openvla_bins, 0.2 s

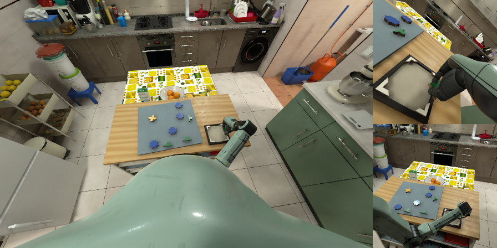R 284 41 914, -1 53 85, -14 -84 52, 4, tips 20 40 148, 21 73 150, 8 54 76, -14 52 68. Camera 847, 0 -54 -84

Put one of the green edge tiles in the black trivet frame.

129 129 130 128 129 128 0 128 128 128 128 128 128 128 128 128 128 128 128
